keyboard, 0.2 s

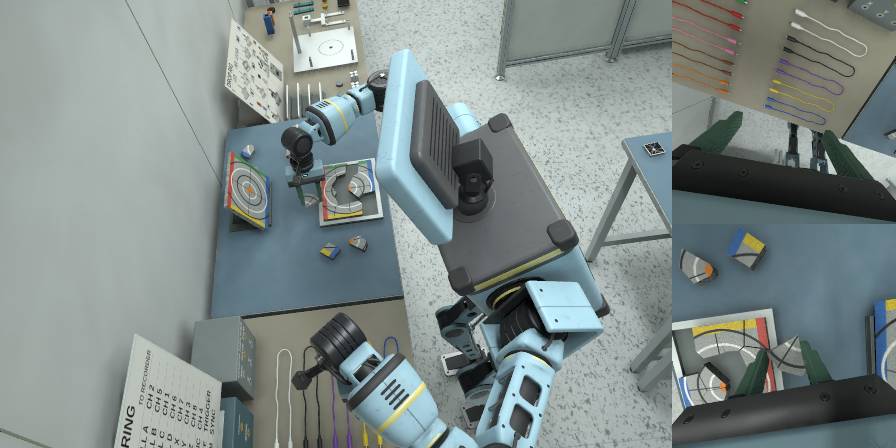R -262 1229 991, 3 97 -24, -99 -1 -15, 44. L -112 986 330, 1 100 0, -19 0 98, 110. Base. Camera 2158, -12 80 58, 99 15 0

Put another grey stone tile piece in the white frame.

R> d38 f1 w38 q16 x10
